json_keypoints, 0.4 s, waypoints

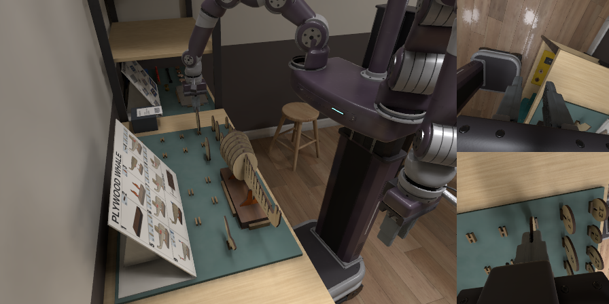R 391 -474 130, 0 0 -100, -98 17 0, 4. L 287 398 230, 1 -1 -100, 100 0 1, 32. Base. Camera 743 583 708, -35 -73 -59, -90 44 -1
{"right": {"points": [390.7, -473.2, 249.7, 402.4, -475.6, 129.7, 379.0, -471.4, 129.7]}, "left": {"points": [286.3, 398.7, 349.5, 312.8, 398.0, 229.7, 261.1, 398.0, 229.4]}, "base": [0.0, 0.0, 0.000]}

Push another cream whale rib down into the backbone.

{"right": {"points": [392.1, -473.1, 277.1, 401.6, -474.7, 157.1, 381.9, -471.2, 157.2]}, "left": {"points": [286.0, 399.0, 349.5, 312.5, 398.2, 229.7, 260.9, 398.2, 229.4]}, "base": [0.0, 0.1, 0.000]}
